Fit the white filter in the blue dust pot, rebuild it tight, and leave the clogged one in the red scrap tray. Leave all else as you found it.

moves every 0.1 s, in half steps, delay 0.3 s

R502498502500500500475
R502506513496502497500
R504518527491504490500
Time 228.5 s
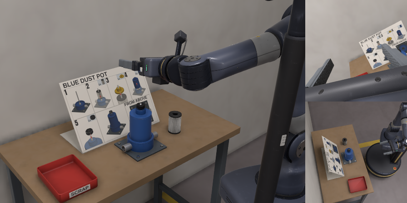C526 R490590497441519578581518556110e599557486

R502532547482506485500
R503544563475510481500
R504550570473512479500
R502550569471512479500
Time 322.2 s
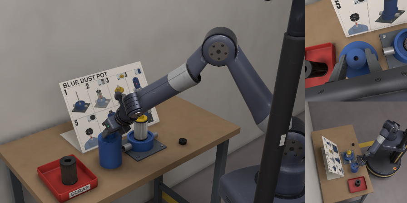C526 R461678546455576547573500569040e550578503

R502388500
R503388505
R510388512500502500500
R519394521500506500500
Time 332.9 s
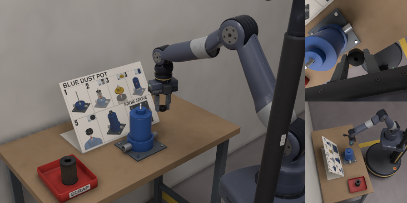C526 R511669580500600500591500541034e567575528

R449460491500482502500
R463500494500486500500
R474532496500492500500
R490540498
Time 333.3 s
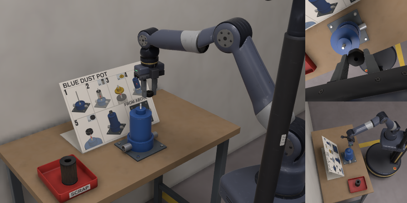C526 R497653578500600500584500555034e562578526

R498532498
R502516498
R502504498
R502498498500498500500
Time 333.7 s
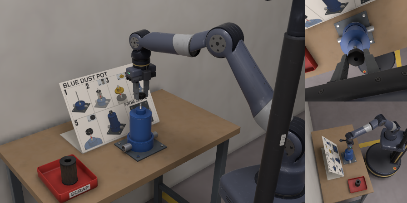C526 R491658577500600500580500561034e557582527

hold
hold
hold
R502502498
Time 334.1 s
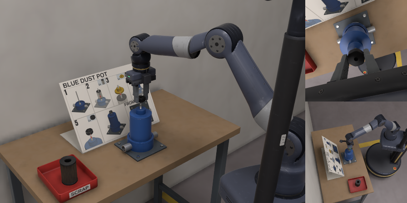C526 R491660577500600500579500561034e557582528

R502508498
R502510498
R502508500
R502508500
R502508498
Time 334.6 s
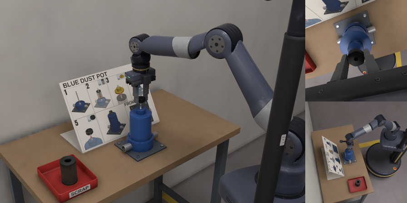C526 R491661577500600500579500561034e557582528

R502508498
R502510498
R502510498
R502508498
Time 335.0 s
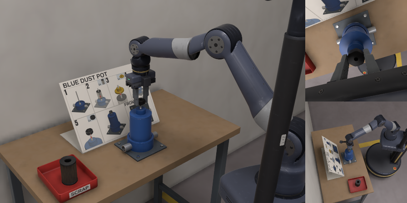C526 R491663577500600500579500561034e556583528

R502508500
R502508500
hold
hold
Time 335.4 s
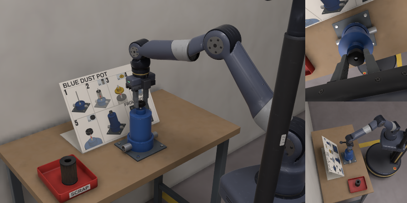C526 R491665577500600500579500561034e556583528

R502500500502546500500
R504500501502592500500
R504500501500608500500
R504500501500610500500
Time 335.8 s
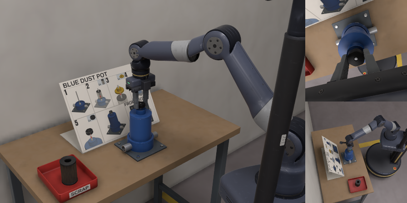C526 R491666577500600500579500561034e555584528

R504500501502610500500
R504500501502610498500
R504500501500610498500
R504500499500610500500
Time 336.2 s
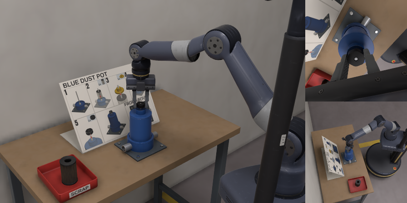C526 R491666577500600500600500492034e556584528

R504500499500610500500
R504500499500610498500
R504500499500612498500
R504500499500610500500
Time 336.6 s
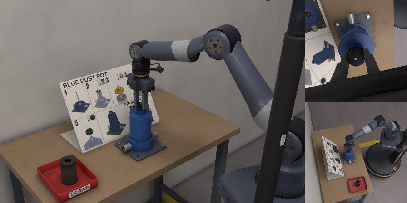C526 R490666577499600500562500422034e556583528

R504500499500608500500
R504500499500608498500
R504500499500610498500
R504500499500610500500
